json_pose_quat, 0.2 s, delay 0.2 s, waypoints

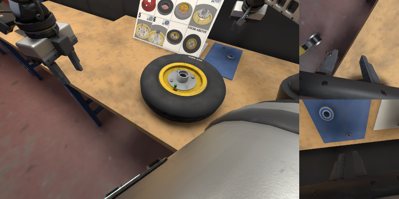R 414 -724 124, 27 -41 -87, 83 55 0, 17. L 466 10 152, 0 0 -100, 65 -76 0, 50. Base. Head -32 54. Camera 102 -39 407, 50 -31 -81, -53 -85 0
{"right": {"position": [0.414, -0.724, 0.124], "rotation": [0.223, 0.457, 0.853, -0.120], "gripper": 0.017}, "left": {"position": [0.466, 0.010, 0.152], "rotation": [0.001, -0.938, -0.347, -0.001], "gripper": 0.050}, "base": [0.000, 0.000, 0.000], "head": [-0.557, 0.943]}

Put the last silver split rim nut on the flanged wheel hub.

{"right": {"position": [0.419, -0.750, 0.123], "rotation": [0.251, 0.387, 0.880, -0.110]}}
